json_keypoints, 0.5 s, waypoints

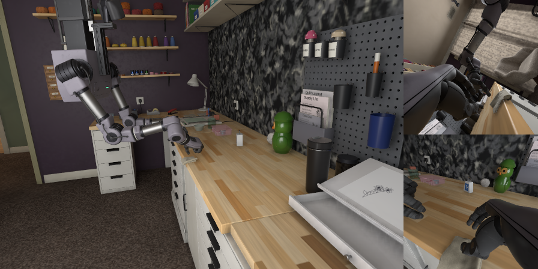R 574 -59 50, -9 50 -86, 92 38 12, 39, tips 15 20 124, 23 74 125, 5 74 125, -11 40 66, -27 38 60. L 514 53 73, 49 -71 -50, 16 64 -75, 19, tips 15 -30 124, 22 -63 126, 5 -64 125, -11 -40 66, -27 -38 59. Base. Camera 660 -1365 495, -2 97 -26, 100 2 -4
{"right": {"points": [584.8, -119.4, 153.1, 547.0, -70.5, 46.2, 600.8, -48.4, 53.3], "thumb": [14.6, 20.3, 124.2], "index": [22.9, 73.8, 125.4], "middle": [5.0, 73.9, 125.2], "ring": [-11.3, 40.1, 65.9], "little": [-27.0, 37.5, 59.5]}, "left": {"points": [454.3, 138.6, 133.3, 516.8, 65.5, 59.0, 510.5, 40.9, 88.0], "thumb": [14.8, -29.9, 124.0], "index": [21.9, -63.3, 125.5], "middle": [5.0, -63.6, 125.2], "ring": [-11.3, -39.9, 65.7], "little": [-27.0, -37.6, 59.5]}, "base": [0.0, 0.0, 0.000]}

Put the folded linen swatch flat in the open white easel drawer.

{"right": {"points": [503.9, -145.1, 169.2, 495.6, -91.2, 57.7, 550.6, -69.9, 82.2], "thumb": [14.6, 17.6, 124.2], "index": [22.9, 76.5, 125.4], "middle": [5.0, 76.7, 125.2], "ring": [-11.5, 39.7, 65.2], "little": [-27.2, 37.7, 59.4]}, "left": {"points": [453.5, 138.5, 133.0, 516.0, 65.4, 58.6, 509.7, 40.6, 87.8], "thumb": [15.0, -30.6, 124.4], "index": [21.9, -63.3, 125.6], "middle": [5.0, -63.9, 125.0], "ring": [-11.6, -40.3, 65.4], "little": [-27.4, -37.6, 59.1]}, "base": [0.0, -0.2, 0.000]}
